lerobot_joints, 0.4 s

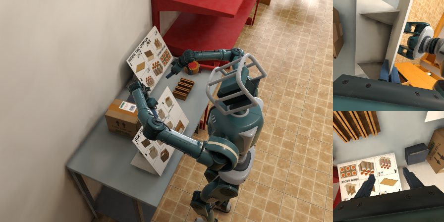R joints 62 73 -56 114 64 -73 -140, 515 -353 1095, 57 0 -82, 0 100 0, 77. L joints 108 7 -112 63 -43 101 -40, 447 30 1126, -50 2 -87, -87 3 50, 3. Torso joints 480. Base. Camera -18 936 2432, 25 -58 -78, -92 -39 -1
{"right_j1.pos": 62.5, "right_j2.pos": 72.8, "right_j3.pos": -55.9, "right_j4.pos": 113.7, "right_j5.pos": 64.1, "right_j6.pos": -72.6, "right_j7.pos": -140.3, "right_grip.pos": 70, "left_j1.pos": 107.7, "left_j2.pos": 6.7, "left_j3.pos": -111.6, "left_j4.pos": 63.0, "left_j5.pos": -43.0, "left_j6.pos": 101.5, "left_j7.pos": -40.2, "left_grip.pos": 3, "t1.pos": 479.8, "forward.pos": 0.0, "left.pos": 0.0, "turn_left.pos": 0.0}

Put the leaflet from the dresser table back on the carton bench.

{"right_j1.pos": 62.5, "right_j2.pos": 72.8, "right_j3.pos": -55.9, "right_j4.pos": 114.0, "right_j5.pos": 64.0, "right_j6.pos": -72.8, "right_j7.pos": -140.1, "right_grip.pos": 70, "left_j1.pos": 107.8, "left_j2.pos": 6.9, "left_j3.pos": -111.5, "left_j4.pos": 63.1, "left_j5.pos": -42.9, "left_j6.pos": 101.7, "left_j7.pos": -40.2, "left_grip.pos": 0, "t1.pos": 479.9, "forward.pos": 17.3, "left.pos": -20.7, "turn_left.pos": 0.0}
